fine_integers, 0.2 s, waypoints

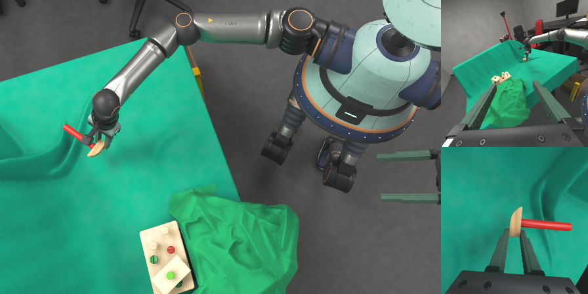R 504 -639 100, 28 -23 -93, -14 -97 20, 22. L 365 68 419, 36 -87 -34, -93 -29 -24, 80. Camera 646 -168 1137, -26 -13 -96, -43 90 0
50398,-63902,10039,28876,-1677,4323,2195,36508,6808,41869,16730,-14616,13992,8000

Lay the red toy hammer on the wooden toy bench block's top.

51425,-61659,14442,28995,-1440,4302,0,36518,6830,41871,16731,-14609,13996,8000
